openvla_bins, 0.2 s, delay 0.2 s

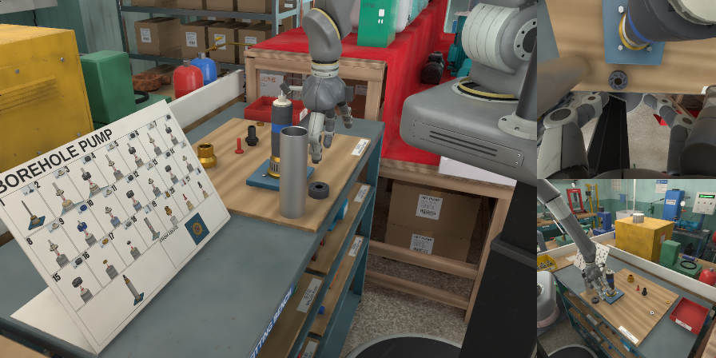R 128 -78 1033, 3 87 50, 40 -47 79, 59, tips 0 -43 176, 30 125 157, 0 40 178, -30 124 157. Base. Camera 546, 0 -88 -47

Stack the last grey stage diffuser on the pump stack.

127 146 133 128 127 127 106 128 128 128 128 128 128 128 128 128 128 128 128 128 128 128
